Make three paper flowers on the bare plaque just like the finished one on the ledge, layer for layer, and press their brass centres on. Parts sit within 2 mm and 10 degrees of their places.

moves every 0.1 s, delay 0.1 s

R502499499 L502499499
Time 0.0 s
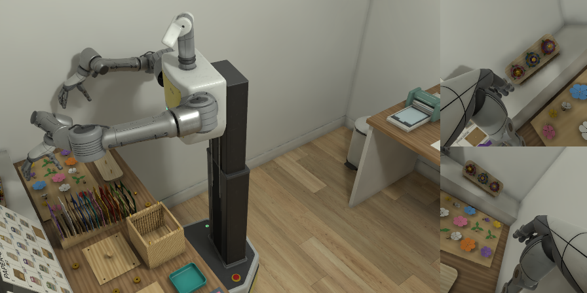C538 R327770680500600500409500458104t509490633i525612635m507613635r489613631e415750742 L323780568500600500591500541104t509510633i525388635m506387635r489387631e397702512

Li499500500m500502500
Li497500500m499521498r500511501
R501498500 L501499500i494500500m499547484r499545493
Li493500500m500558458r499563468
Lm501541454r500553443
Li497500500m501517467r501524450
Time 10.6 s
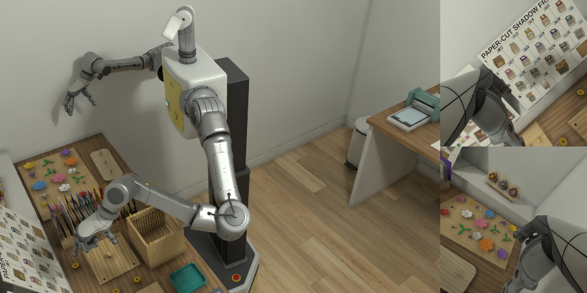C538 R337777672507600496419503441104t509490633i525612635m506613635r489613631e420746742 L403764459500600500590500544074t509510633i516388634m506453580r489457571e509742466

R575569459480473494500e546515499
R587565455475476496500e553513497
R594556453472483499500e559511496
R595545453471491502500e563507494
R592535457472499503500e564502492
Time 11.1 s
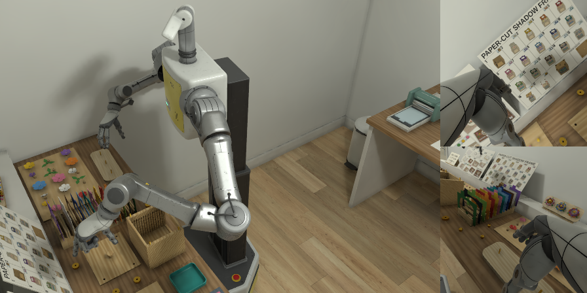C538 R378809649520591464448479417104t509490633i525612635m506613635r489613631e444752741 L403764460500600500590500544074t509510633i516388634m506453580r489457571e509741466

R585525462476507504500e564497490
R576519468482514504500e561493488
R566514475489518503500e556490487
R557512482495518501500e549487487
R547510488499516500500e541488488
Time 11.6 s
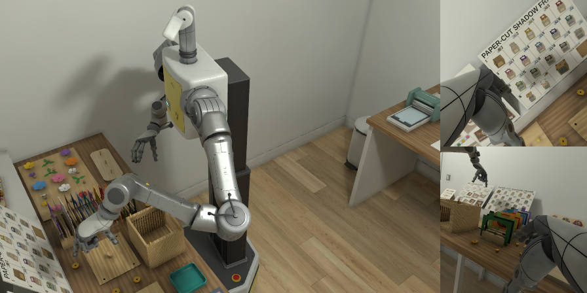C538 R416820631503576435438451439104t509490633i525612635m506613635r489613631e476751736 L403764459500600500590500544074t509510633i516388634m506453580r489457571e509742466

R538508492502513499500e532489490
R527505496502509499500e521491494
R516502498502505499500e511494497
Re503497500
R501500501e498499502
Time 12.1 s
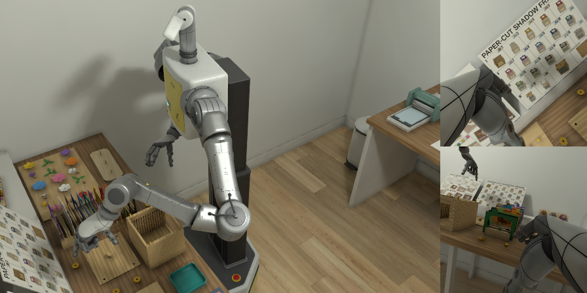C538 R431823628492578438427453450104t509490633i525612635m506613635r489613631e492746731 L403764459500600501590500544074t509510633i516388634m506453580r489457571e509742466

Re498500501
Re499500501
Re499500500
hold
hold
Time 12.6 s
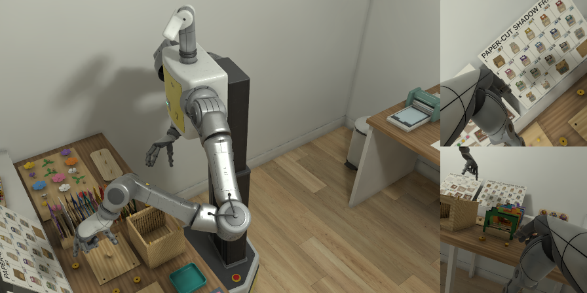C538 R431823628493578438427453450104t509490633i525612635m506613635r489613631e491745731 L403764459500600500590500544074t509510633i516388634m506453580r489457571e509742466

hold
hold
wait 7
B501494494
B502483483
B503469471
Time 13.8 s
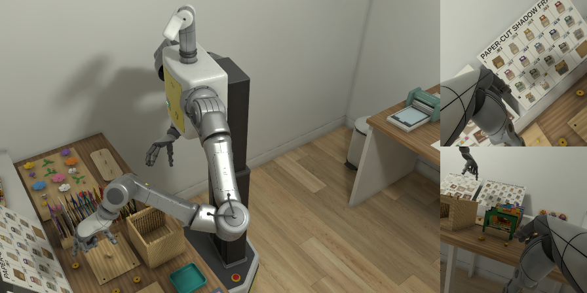C538 R430823629492578438427453450104t509490633i525612635m506613635r489613631e491745732 L401764461500600501590500543074t509510633i516388634m506453580r489457571e508741466

L497497506 B503457460
B503447451
B503440443
B504435438
B504432435
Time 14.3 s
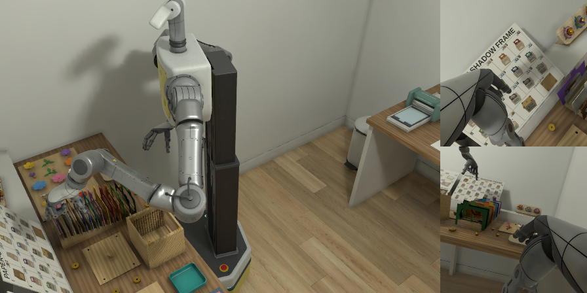C538 R422823661482578440420453463104t509490633i525612635m506613635r489613631e499745749 L366764499500600500596500528074t509510633i516388634m506453580r489457571e476741484

B504432435
B503435438
B503440443
B503448450
B504459460
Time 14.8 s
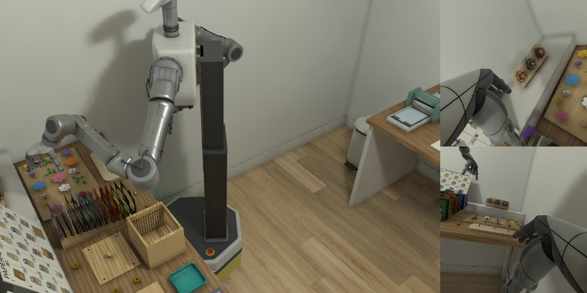C538 R420823702470578445414453482104t509490633i525612635m506613635r489613631e515745772 L330764557501600500600499506074t509510633i516388634m506453580r489457571e435741519

B503471472
B502484484
hold
hold
hold
